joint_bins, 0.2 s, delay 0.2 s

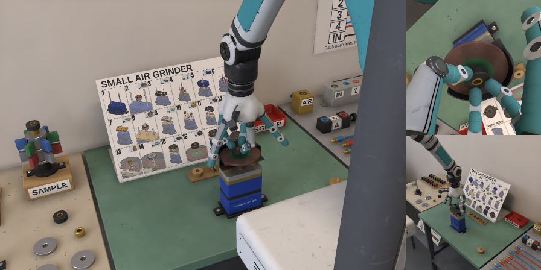R joints -3 26 118 0 36 5, 523 28 189, 1 0 -100, 100 -2 1, 26, tips 0 -15 142, 89 -29 145, 14 21 147, -11 20 146, -100 -33 140. Torso joints 830. Base. Camera -272 417 775, 80 -29 -53, -37 -93 -5

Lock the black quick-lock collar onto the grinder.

128 128 128 128 128 128 21 128 108 138 139 125 122 139 143 137 117 143 137 124 127 125 128 128 128 128
